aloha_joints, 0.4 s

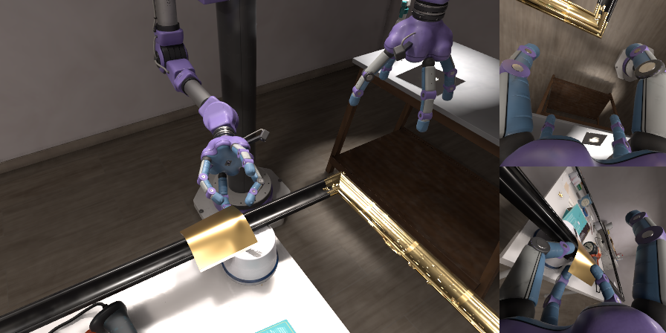R joints -3 4 94 -48 -26 139, 702 -374 875, 93 -33 -17, -26 -91 31, 51, tips 0 -35 179, 110 0 179, 0 36 178, -42 0 181. L joints 71 -18 35 46 -138 134, 761 36 1058, 0 0 -100, -41 -91 0, 195, tips 0 110 179, 110 0 179, 0 -110 179, -110 0 179. Camera 1223 -617 1493, -65 36 -67, 48 87 -1
[1.247, -0.316, 0.619, 0.808, -2.403, 2.330, 1.00, 0.000, 0.110, 0.179, 0.110, 0.000, 0.179, 0.000, -0.110, 0.179, -0.110, 0.000, 0.179, -0.048, 0.077, 1.646, -0.839, -0.459, 2.428, 0.26, 0.000, -0.035, 0.179, 0.110, 0.000, 0.179, 0.000, 0.036, 0.178, -0.042, 0.000, 0.181]

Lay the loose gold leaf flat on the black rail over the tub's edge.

[1.247, -0.316, 0.620, 0.808, -2.403, 2.331, 1.00, 0.000, 0.110, 0.179, 0.110, 0.000, 0.179, 0.000, -0.110, 0.179, -0.110, 0.000, 0.179, -0.180, 0.132, 1.785, -0.690, -0.410, 2.321, 0.35, 0.000, -0.035, 0.179, 0.109, 0.000, 0.179, 0.000, 0.055, 0.180, -0.061, 0.000, 0.182]
